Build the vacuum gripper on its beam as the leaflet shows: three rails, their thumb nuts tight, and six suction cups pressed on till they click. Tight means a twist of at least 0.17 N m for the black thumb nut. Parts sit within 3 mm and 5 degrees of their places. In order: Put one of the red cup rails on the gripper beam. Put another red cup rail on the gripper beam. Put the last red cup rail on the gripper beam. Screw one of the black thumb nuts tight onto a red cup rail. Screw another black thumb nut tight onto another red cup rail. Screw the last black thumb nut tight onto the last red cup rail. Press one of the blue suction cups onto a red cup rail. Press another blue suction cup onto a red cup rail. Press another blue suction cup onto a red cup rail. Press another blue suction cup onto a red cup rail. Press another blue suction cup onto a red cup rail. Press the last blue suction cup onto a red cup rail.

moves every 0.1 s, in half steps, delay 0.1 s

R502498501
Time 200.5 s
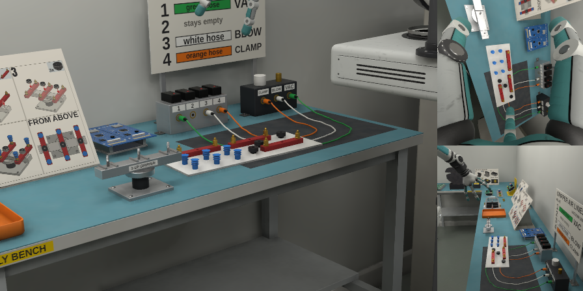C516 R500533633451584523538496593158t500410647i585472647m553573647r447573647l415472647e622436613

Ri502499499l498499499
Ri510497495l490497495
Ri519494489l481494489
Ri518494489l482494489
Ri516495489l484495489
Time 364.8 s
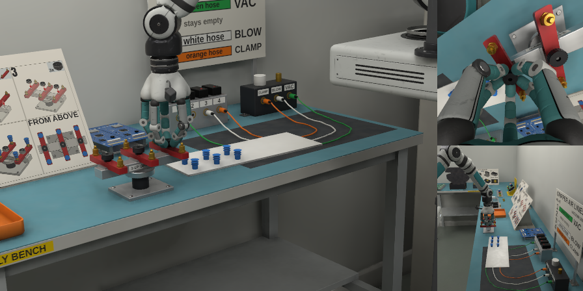C516 R471604627500600500427500569019t500483646i517494646m510515646r490515646l483495647e541468620

R503496499500602500500
R503496499500602500500
R503496499500602500500i488506493m493489493r506488494
R503496499499602502500
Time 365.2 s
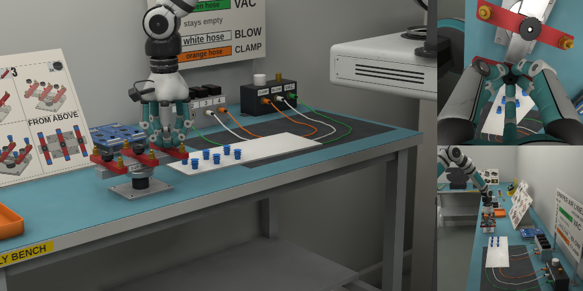C516 R471604627500600500507500600019t500483646i517494646m510515646r490515646l483495646e541468620

R503496499499602502500
R503496499500602500500
R502496501500602500500
R504496500500598500500
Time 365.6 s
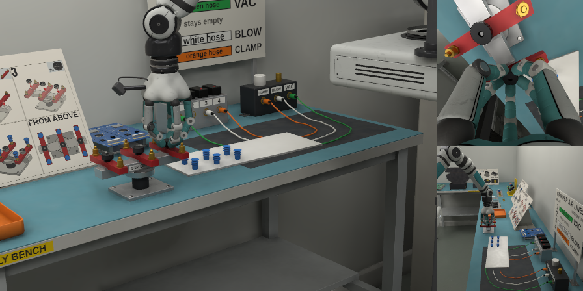C516 R471604627500600500576500565019t500483646i517494646m510515646r490515646l483495646e541468620

R504496500500582500500
R503498499500560500500
R503496499500532500500
hold
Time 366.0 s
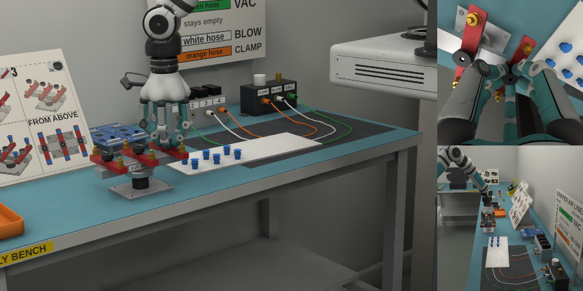C516 R471604627500600500599500516019t500483646i517494646m511515646r490514646l483495646e541468620

hold
R504496500499496502500t500507497i490504495m495491495r504491495l511503495
R504496501499490502500t500502499i497501498m498497498r502497498l504501498
R504496501500482500500t500500499i501500500m500501500r500501500l500500499
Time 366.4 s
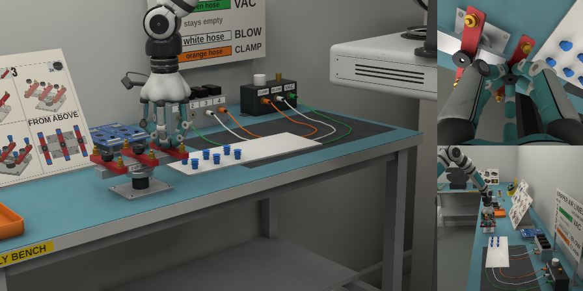C516 R471604627500600500599500517019t500482647i517494646m510515646r490514646l483495647e541468620

R503498499500474500500t500500499m501501500r500501500l500500499
R503498499500456500500t500500499r500501500l500500499
R504498501500438500500t500499500i500499500m501500500r500501500l499500500
R504498501500418500500t500497500i502499499m502501499r499503499l497499500
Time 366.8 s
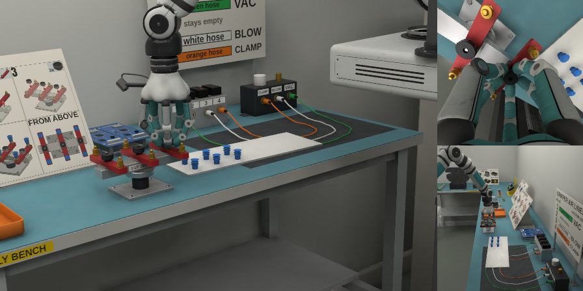C516 R471604627500600500590500543023t500481646i519494647m511517647r489516647l482494646e541468620

R503498499500404500500t500496500i504498499m502502499r498503499l497499500
R503498499499398502500t500498500i503499500m501502500r498502500
R502498501499396502500t500499500l498499500
R504496501500396500500
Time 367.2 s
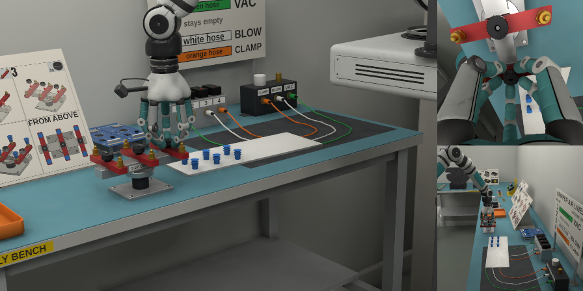C516 R471604627500600499538501593029t500477646i522493646m513518646r487518646l479494646e541468620

R504498500500396500500m501500500
R503498499499396502500
R502498501499398502500
R502496501502398501500
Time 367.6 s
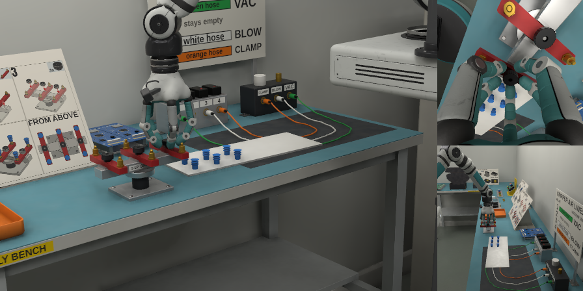C516 R471604627500600499460501592029t500477646i523493647m514518646r487519646l478493646e541468620

R504498500502396501500t500499500
R503498499500396500500
R502498501500396500500
R502498501500396500500
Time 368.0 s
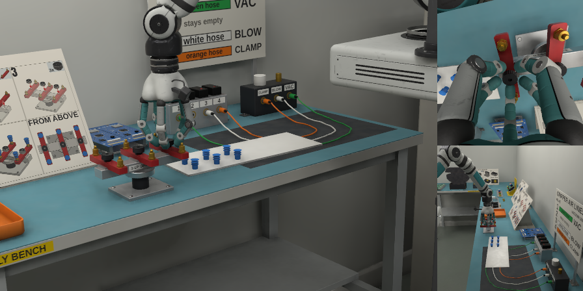C516 R471604627500600500406500535030t500476646i523493647m514518646r487519646l478493646e541468620

R504498500500398500500
R504498500500398500500
R502496501499396502500
R502496501499396502500
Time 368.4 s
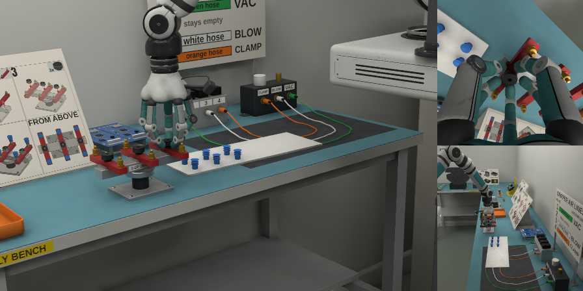C516 R471604627500600499409500458030t500476646i523493647m514518646r487519646l478493646e541468620

R504498500502396501500
R504498500502396501500
R503498499500396500500
R502498501500398500500
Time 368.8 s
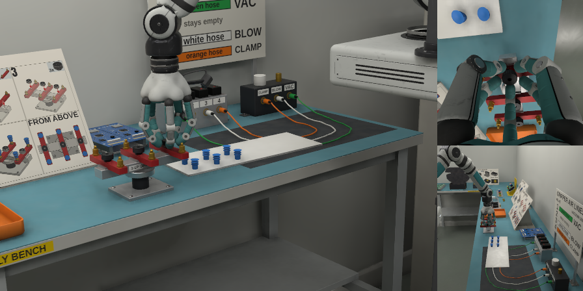C516 R471604627500600500467500406030t500476646i523493647m514518646r487519646l478493646e541468620

R502498501499398502500
R503498499499396502500
R504498500502396501500
R504498500502396501500
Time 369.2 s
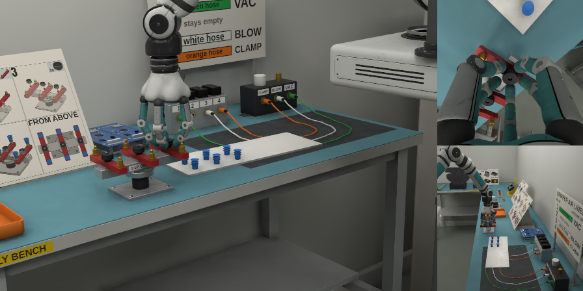C516 R471604627500600499545500410030t500476646i523493647m514518646r487519646l478493646e541468621

R502496501500400500500
R502496501500418500500
R502498501499440502500
R504498500499468502500
